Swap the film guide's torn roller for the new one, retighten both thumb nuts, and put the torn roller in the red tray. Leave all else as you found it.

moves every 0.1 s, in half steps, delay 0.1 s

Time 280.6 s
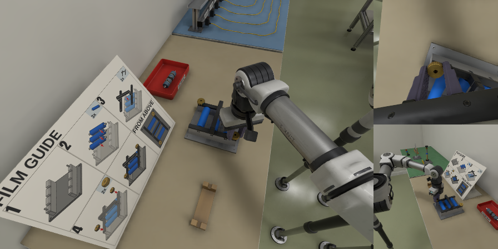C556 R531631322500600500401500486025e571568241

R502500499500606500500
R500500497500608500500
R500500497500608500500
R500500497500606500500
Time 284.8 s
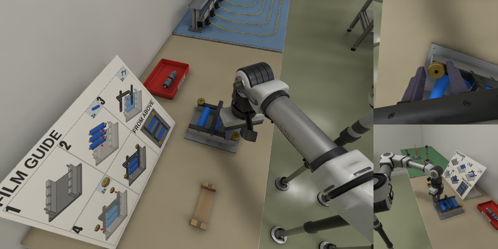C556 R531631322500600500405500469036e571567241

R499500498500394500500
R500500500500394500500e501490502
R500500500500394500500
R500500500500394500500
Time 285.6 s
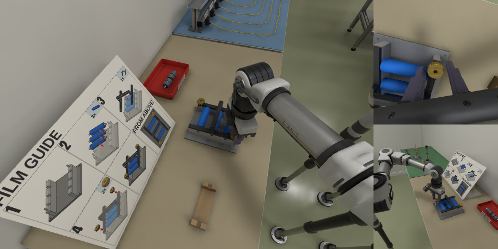C556 R531631321500600500524500403036e572560242

R501500502500394500500
R500500500500394500500e503484503
R500500500500394500500
R500500500500404500500
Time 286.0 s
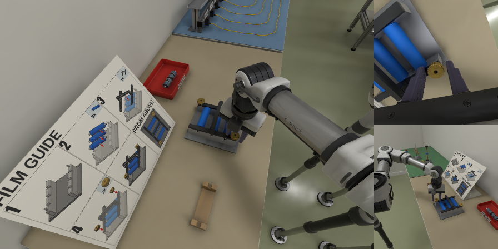C556 R531631321500600500584500445036e573556243

R498500501500424500500
R498500501500452500500
R500500500500478500500
hold
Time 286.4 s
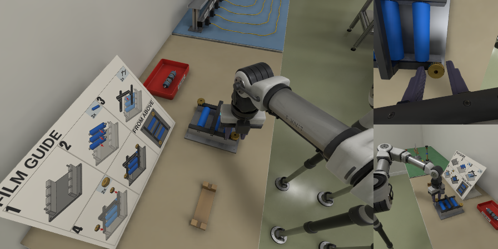C556 R531631321500600500600500496036e573552244

hold
hold
R500500500500500500463
hold
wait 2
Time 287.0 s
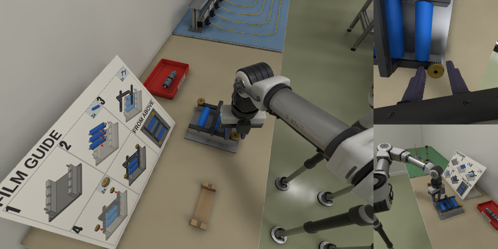C556 R531631321500600500600500499036e573552244

hold
hold
R500500500500512500500
R500500500500532500500
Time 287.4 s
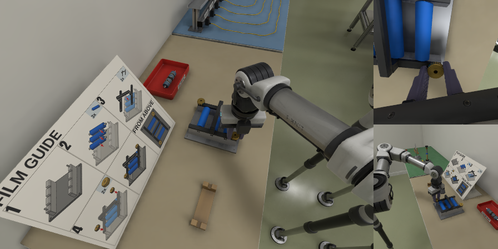C556 R531631321500600500600500499026e573552244

R500500500500558500500
R500500500500582500500
R500500500500600500500
R500500500500606500500e496530493
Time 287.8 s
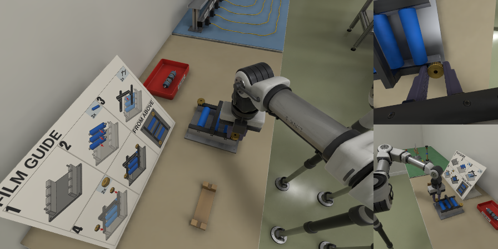C556 R531631321500600500596500471026e573554243

R500500500500606500500
R500500500500606500500
R500500500500606500500
R500500500500606500500
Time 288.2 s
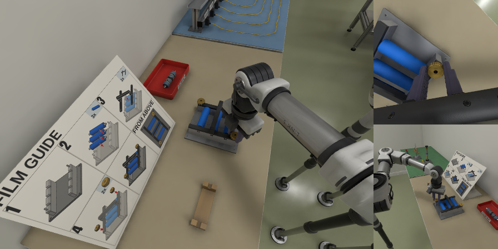C556 R531631321500600500543500410026e572559242

R500500500500606500500
R500500500500606500500
R500500500500606500500
R500500500500608500500e497524497
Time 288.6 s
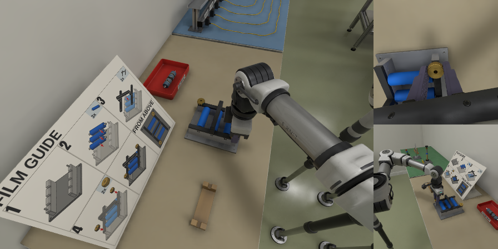C556 R531631322500600500470500404026e572563241

R502500499500608500500
R502500499500606500500
R502500499500606500500
R502500499500606500500
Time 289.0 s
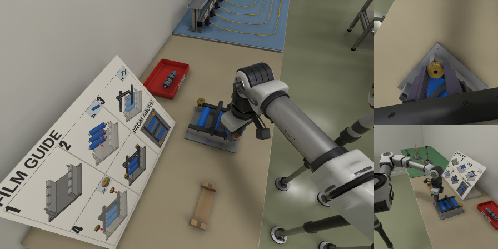C556 R531631322500600500413500451026e571567241

R502500499500606500500
R502500499500606500500
R500500500500606500500
R500502500500606500500
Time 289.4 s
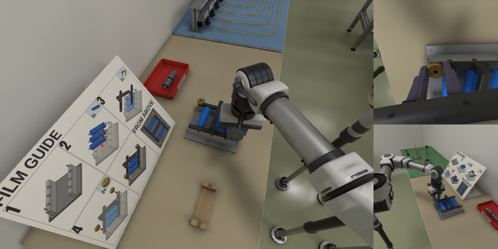C556 R531631322500600500403500523026e571570240

R500502500500608500500e497522500
R500502500500608500500
R500502500500606500500
R500502500500606500500
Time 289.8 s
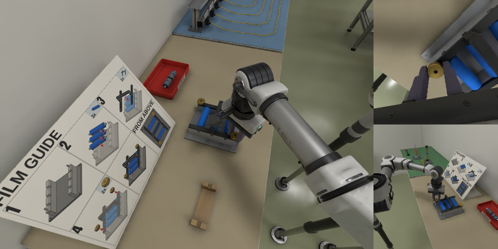C556 R531631322500600500445500583026e571573240

R500502500500606500500
R500502500500606500500
R500502500500606500500
R500502500500608500500
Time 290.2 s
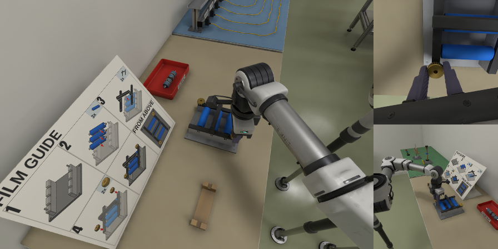C556 R531631321500600500516500599026e570575240

R500502500500596500500
R500502500500576500500
R500502500500548500500
R500502500500522500500
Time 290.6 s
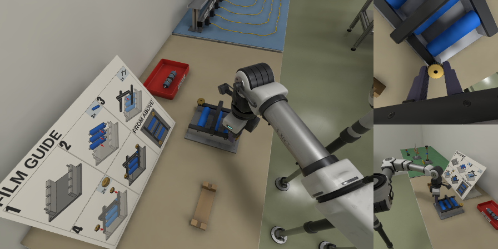C556 R531631321500600500569500572026e570577240

hold
hold
R501502502500500500515
R501502502500500500511
hold
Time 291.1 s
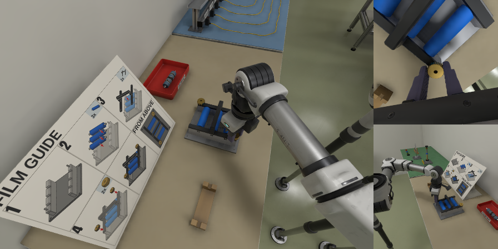C556 R531631321500600500580500561026e570577240

hold
R500500500
hold
R500500500500496500500
R500500500500478500500
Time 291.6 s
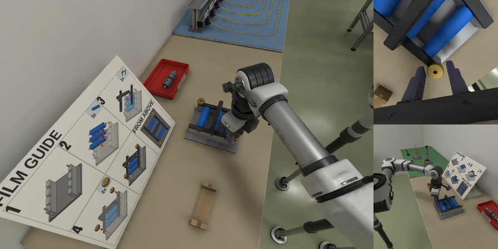C556 R531631322500600500580500561037e570577240

R500500500500456500500e500502500
R500500500500428500500
R500500500500408500500
R500498500500396500500
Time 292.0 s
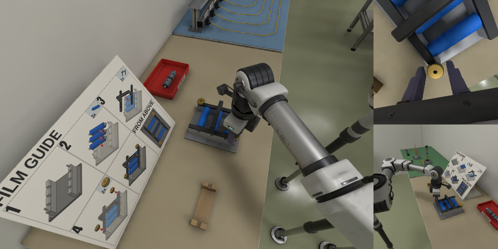C556 R531631322500600500559500581037e570577240

R500500500500394500500
R500500500500394500500
R500500500500394500500e500494500
R500500500500394500500
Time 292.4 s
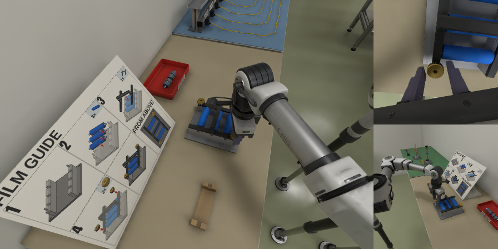C556 R531631322500600500490500599037e570574240

R500502500500394500500
R500500500500394500500
R500500500501394502500
R499500498501392502500
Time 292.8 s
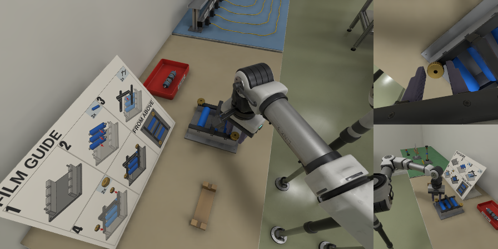C556 R531631322500600500425500566037e571572241

R500500500500392500500
R500500500500394500500e502492499
R500500500500394500500
R500500500500394500500
